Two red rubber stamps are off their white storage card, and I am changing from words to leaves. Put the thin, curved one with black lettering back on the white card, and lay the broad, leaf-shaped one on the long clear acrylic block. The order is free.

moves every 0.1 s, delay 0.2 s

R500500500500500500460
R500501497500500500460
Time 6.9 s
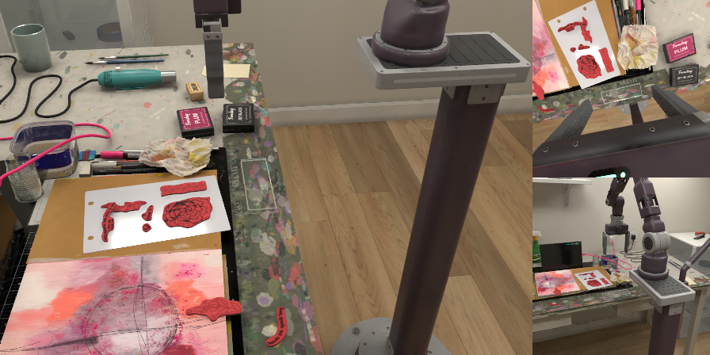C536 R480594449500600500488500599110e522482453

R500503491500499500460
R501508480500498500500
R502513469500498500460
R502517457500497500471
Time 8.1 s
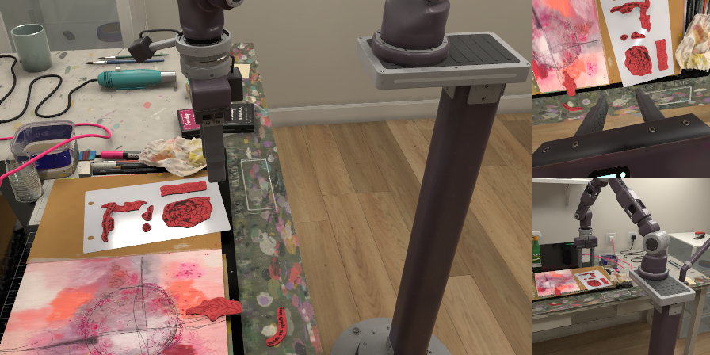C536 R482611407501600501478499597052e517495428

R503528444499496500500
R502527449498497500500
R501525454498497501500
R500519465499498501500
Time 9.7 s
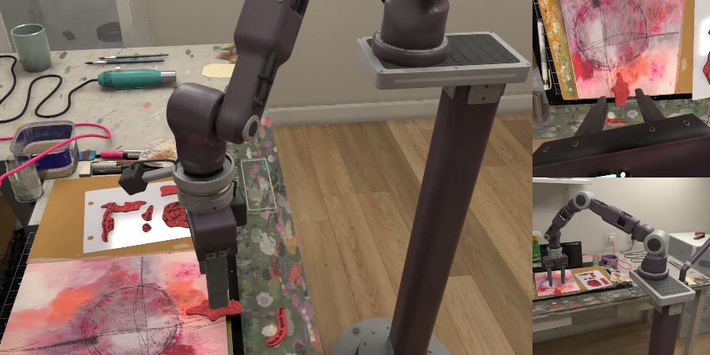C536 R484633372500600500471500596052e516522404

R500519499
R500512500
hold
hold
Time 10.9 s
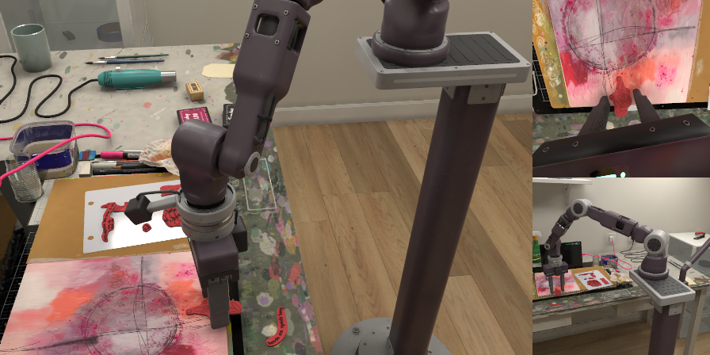C536 R484643372500600500470500595045e515530401

R500501500500500500504
R500501499500500500493
hold
hold
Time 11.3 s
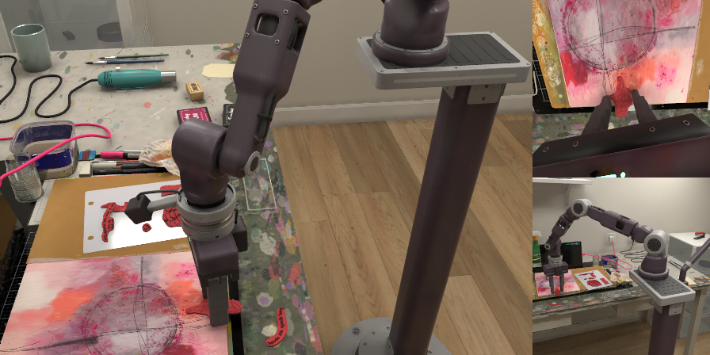C536 R484643372500600500470500595038e515530401

hold
R500501500
hold
hold
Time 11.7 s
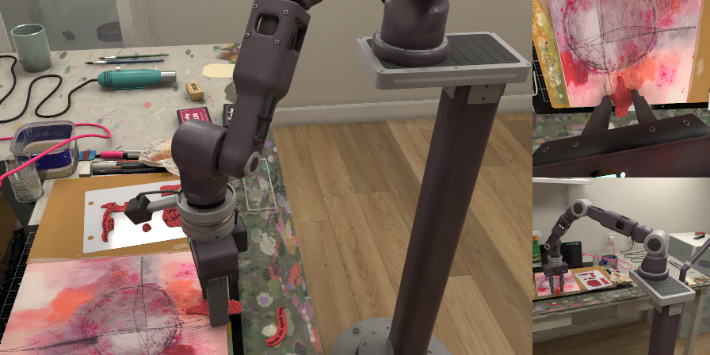C536 R484643372500600500470500595038e515530401

R500496501
R501490503
R502479509500502500500
R503473518500506499500
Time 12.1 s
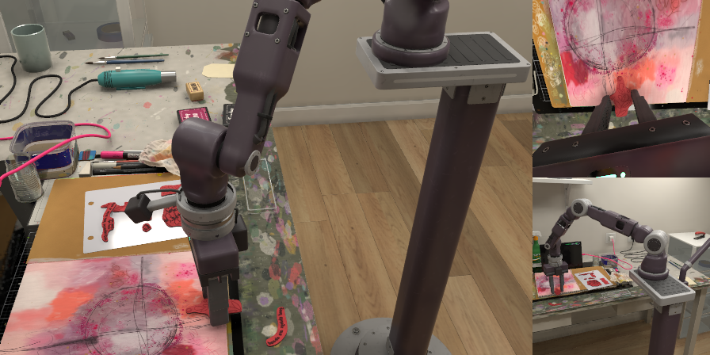C536 R484642372500600500470500595038e515530401

R505474531500514499500
R508481543501522499500
R509490549501530500500
R510496552501535500500
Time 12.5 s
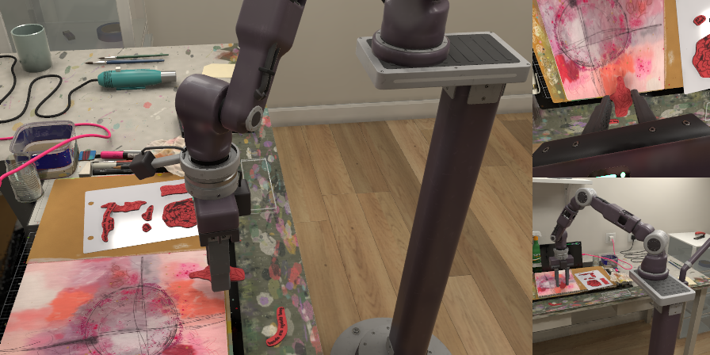C536 R486632381500600499482501598038e516519406

R510500554501537499500
R510500554501538499500
R510501555501538499500
R510500554501538499500
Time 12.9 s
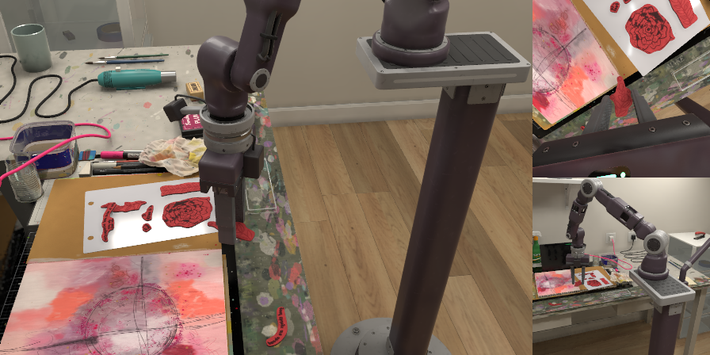C536 R489631401500600499528501596038e518510411

R510500554501538499500
R509500554501538499500
R510503553501537499500
R509505552501537499500
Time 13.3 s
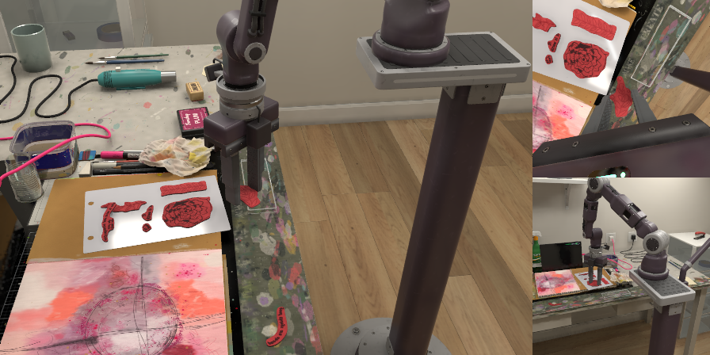C536 R493630422500600499572501569038e513505419

R509510546501533500500
R507513538501528500500
R506513527501519500500
R503509517500511499500
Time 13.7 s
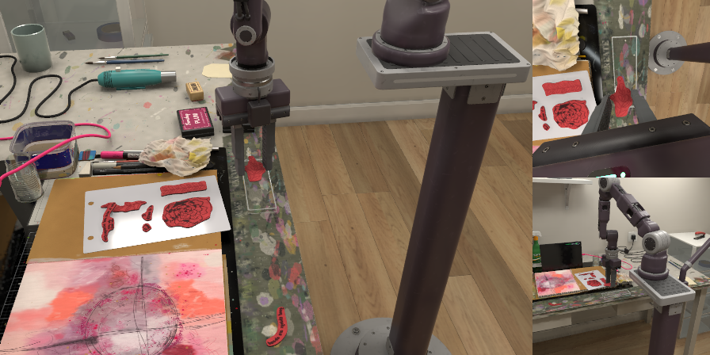C536 R496633442500600500596501528038e503505432

R501505507
R500502502
hold
hold
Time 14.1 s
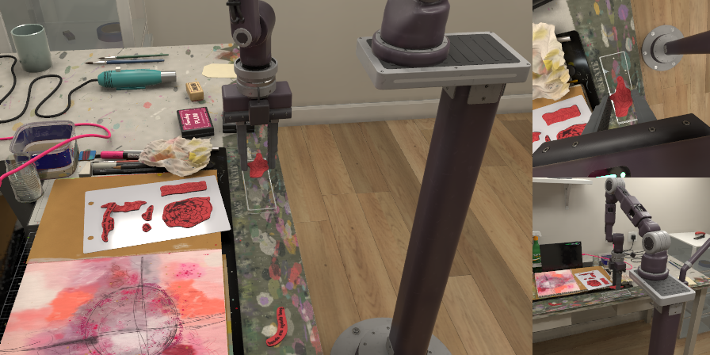C536 R497636448500600500599500514038e497508441

R500504500
R500508500
R500515500
R500519500
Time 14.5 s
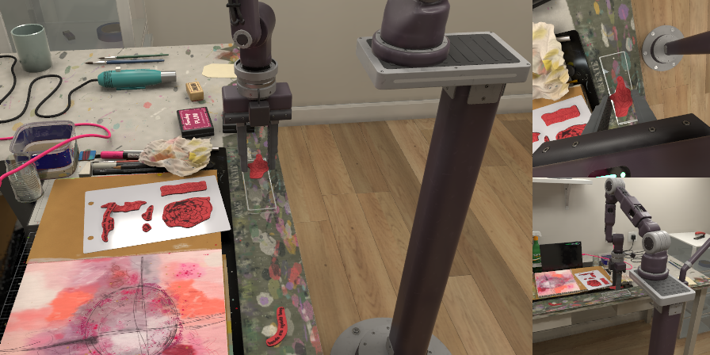C536 R497637448500600500599500514038e496509440

R500518499
R500512500
R500507499
hold
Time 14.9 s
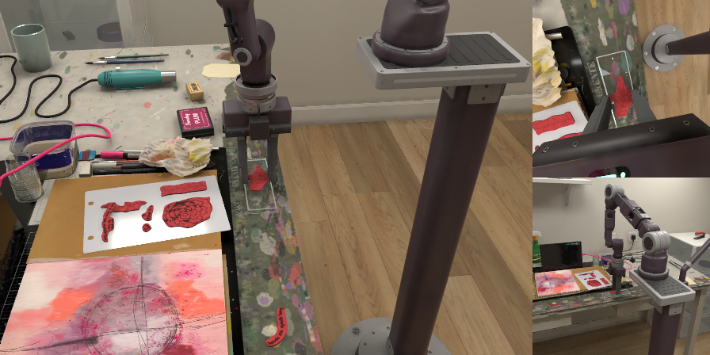C536 R497644448500600500599500514038e492516441

R500500500
hold
hold
R500500500500500500515
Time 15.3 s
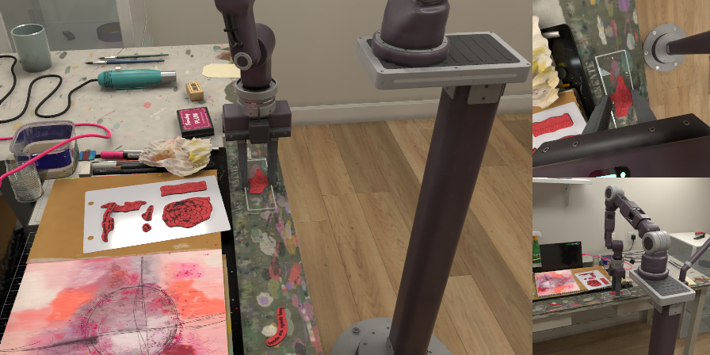C536 R497645448500600500599500514038e490517442

hold
hold
hold
hold
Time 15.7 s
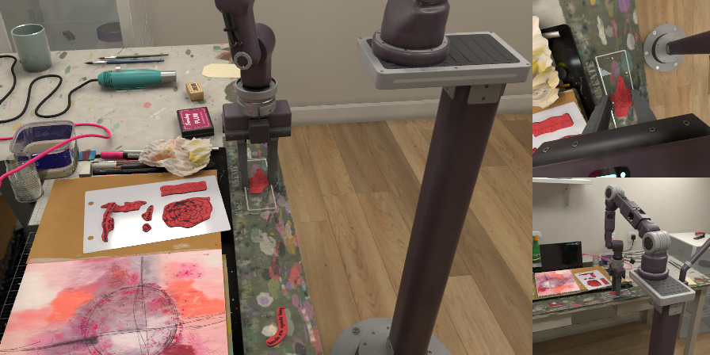C536 R497645448500600500599500514038e491517442

hold
hold
hold
hold
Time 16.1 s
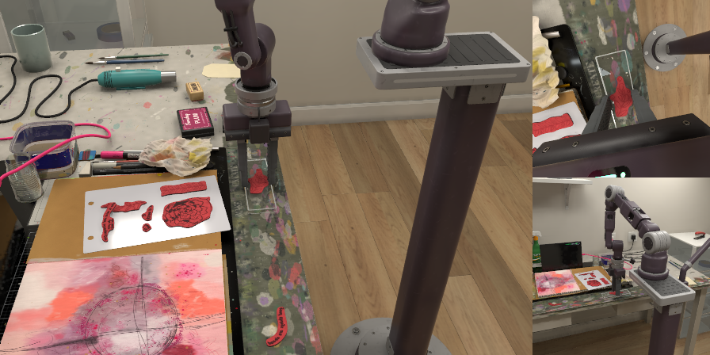C536 R497645448500600500599500514041e491517442

hold
R500497500
R500493499
R501484495
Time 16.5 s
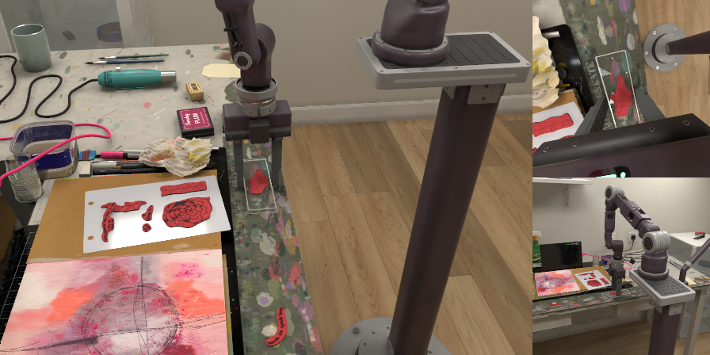C536 R497645448500600500599500514053e491517442

R501473490
R502469479500501500500
R504472466
R506481454501502500500
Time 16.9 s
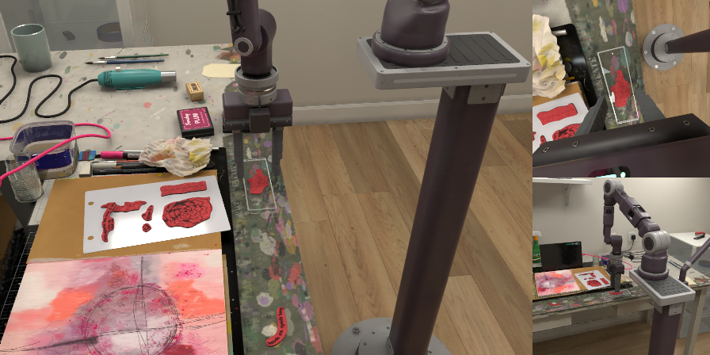C536 R497637445500600500599500514053e495511439

R507490447
R507497445500502500500
R507500444499502500500
R506501445499502500500e536509465
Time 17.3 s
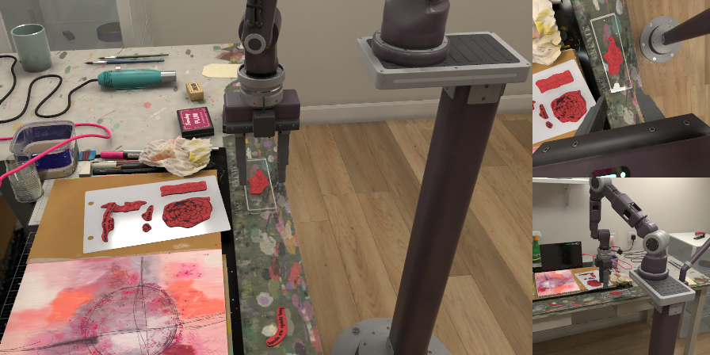C536 R500630427500600501599500512053e513504421

R506501445500502500500e533510471
R506500445e528509478
R507500445499502500500e523508483
R507500445499502500500e517509486
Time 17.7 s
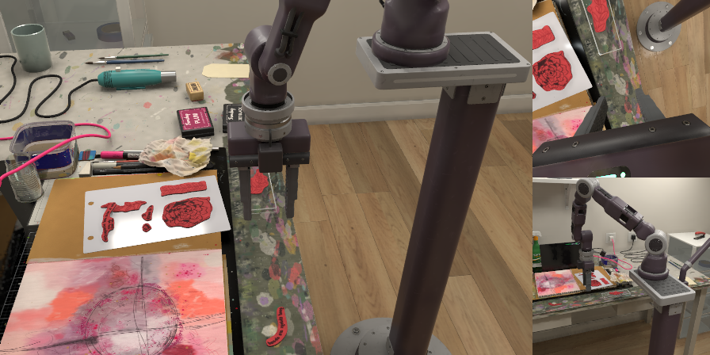C536 R502631405500600501600499509053e528508406

R506502445499502501500e510511489
R506504447499502501500e504512491
R505508454e499515492
R504509464e497515493
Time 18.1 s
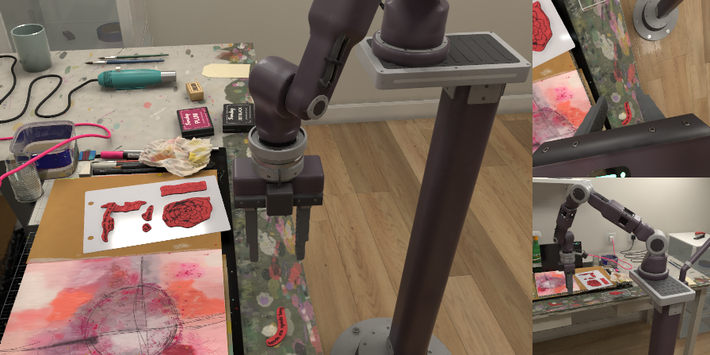C536 R506631383500600501600500506053e536512399

R502509476498501500500e497512495
R501506487e497507497
Re498503500
hold
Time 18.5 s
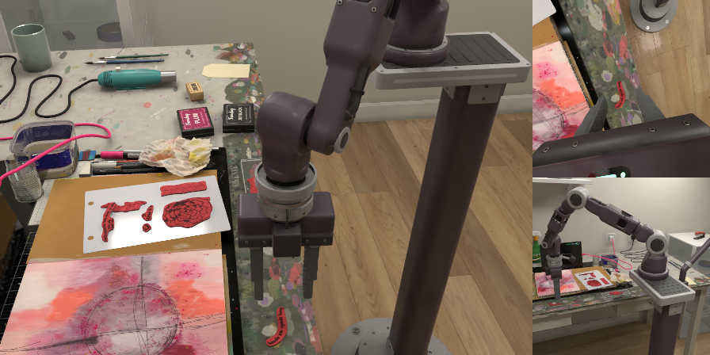C536 R507634371500600501600500504053e536518396

R500500500500500500500
hold
hold
R500504500500500500472
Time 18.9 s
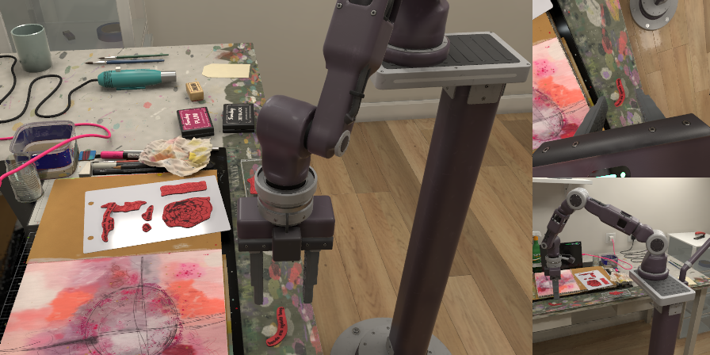C536 R507635370500600500600500504053e536519396

R500508500e494504500
R500515500e491509499
R499520500
R500524499
